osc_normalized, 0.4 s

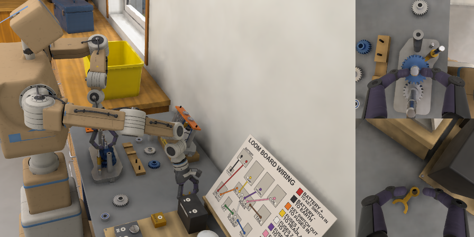R 539 -414 882, 21 -35 -91, -84 -54 1, 30, tips 0 -24 130, 0 23 130. L 269 -75 960, 6 -43 -90, -99 -12 0, 19, tips 0 19 131, 0 -17 131. Base. Camera 42 -1302 1865, 36 78 -51, 92 -38 7

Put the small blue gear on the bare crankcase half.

[0.000, 0.000, 0.000, 0.000, 0.000, 0.000, 0.62, 0.000, 0.037, 0.000, 0.000, -0.033, -0.001, 0.000, 0.000, -0.013, 0.000, 0.000, 0.000, 0.93, 0.000, 0.047, 0.029, 0.000, -0.067, 0.056, 0.000, 0.000, 0.000]
